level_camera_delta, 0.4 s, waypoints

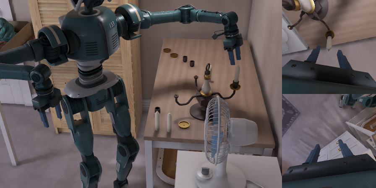R -384 858 1155, 7 100 -6, 58 1 81, 60. L 441 836 1579, 21 97 -16, 61 0 79, 56. Base. Camera 1940, -2 54 84, 100 3 0

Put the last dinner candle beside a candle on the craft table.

R500500500 L519570487500500500500 B500500500
